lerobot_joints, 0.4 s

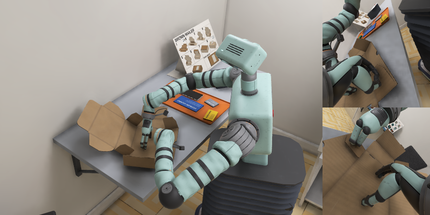R joints 66 35 -57 92 100 -70 -7, 487 11 14, 1 1 -100, 7 100 1, 70, tips 13 -2 104, 17 81 105, 4 80 105. L joints 53 55 -56 127 87 -68 16, 372 68 19, 0 0 -100, -19 98 0, 0, tips 12 -36 90, 16 -42 91, 6 -38 52. Torso joints 205. Base. Camera 133 1171 1098, 19 -79 -59, -97 -24 0
{"right_j1.pos": 66.3, "right_j2.pos": 34.8, "right_j3.pos": -56.7, "right_j4.pos": 91.6, "right_j5.pos": 100.3, "right_j6.pos": -70.4, "right_j7.pos": -7.2, "right_grip.pos": 86, "right_thumb_x.pos": 12.5, "right_thumb_y.pos": -1.8, "right_thumb_z.pos": 104.4, "right_index_x.pos": 17.3, "right_index_y.pos": 80.9, "right_index_z.pos": 105.1, "right_middle_x.pos": 3.6, "right_middle_y.pos": 79.9, "right_middle_z.pos": 105.0, "left_j1.pos": 53.4, "left_j2.pos": 55.1, "left_j3.pos": -55.7, "left_j4.pos": 126.7, "left_j5.pos": 86.6, "left_j6.pos": -67.8, "left_j7.pos": 15.5, "left_grip.pos": 0, "left_thumb_x.pos": 12.3, "left_thumb_y.pos": -35.8, "left_thumb_z.pos": 89.7, "left_index_x.pos": 16.3, "left_index_y.pos": -41.9, "left_index_z.pos": 91.2, "left_middle_x.pos": 5.6, "left_middle_y.pos": -37.5, "left_middle_z.pos": 52.4, "t1.pos": 205.0, "forward.pos": 0.0, "left.pos": 0.0, "turn_left.pos": 0.0}

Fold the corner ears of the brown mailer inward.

{"right_j1.pos": 66.0, "right_j2.pos": 34.4, "right_j3.pos": -57.2, "right_j4.pos": 90.7, "right_j5.pos": 100.0, "right_j6.pos": -70.5, "right_j7.pos": -7.6, "right_grip.pos": 90, "right_thumb_x.pos": 13.8, "right_thumb_y.pos": -1.4, "right_thumb_z.pos": 104.7, "right_index_x.pos": 17.3, "right_index_y.pos": 81.1, "right_index_z.pos": 105.0, "right_middle_x.pos": 3.7, "right_middle_y.pos": 86.5, "right_middle_z.pos": 106.0, "left_j1.pos": 56.9, "left_j2.pos": 59.7, "left_j3.pos": -51.8, "left_j4.pos": 128.4, "left_j5.pos": 95.4, "left_j6.pos": -69.7, "left_j7.pos": 14.8, "left_grip.pos": 0, "left_thumb_x.pos": 17.3, "left_thumb_y.pos": -49.5, "left_thumb_z.pos": 81.2, "left_index_x.pos": 19.5, "left_index_y.pos": -29.0, "left_index_z.pos": 81.8, "left_middle_x.pos": 5.5, "left_middle_y.pos": -37.6, "left_middle_z.pos": 53.1, "t1.pos": 203.4, "forward.pos": 0.0, "left.pos": 0.0, "turn_left.pos": 0.0}
